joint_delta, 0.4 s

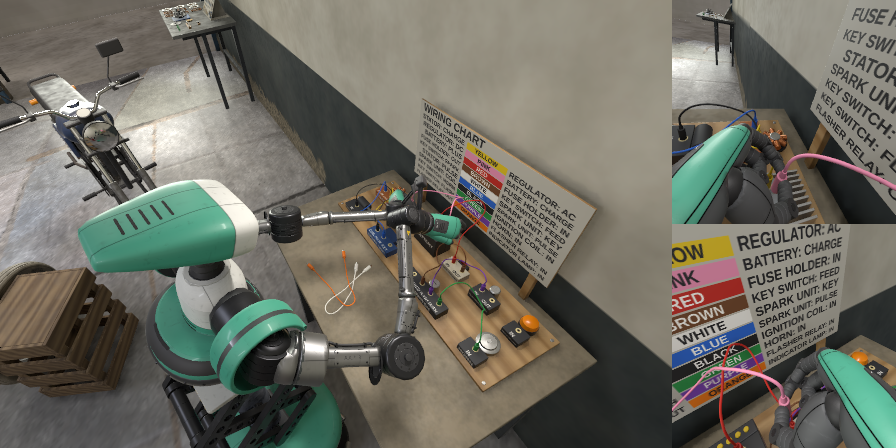R joints 72 37 -45 97 20 -90 112, 684 -219 217, 61 29 -73, 43 -90 0, 2, tips 18 34 107, 19 57 108, 7 45 62, -10 43 56, -22 42 51. L joints 88 -20 -73 18 8 -70 143, 774 -17 115, 73 -16 -66, -25 -97 -4, 0, tips 18 -36 106, 19 -56 107, 6 -46 63, -10 -43 56, -22 -42 51. Torso joints 209. Base. Camera 14 -581 984, 41 56 -72, 76 -65 -8

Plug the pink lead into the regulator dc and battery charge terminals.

R502492497495498502499498t501518490i504481485m500499501r500499500l501500500 L492529500548498477503500t502484492i504518487m500500500r500500499l500500500 B500500497
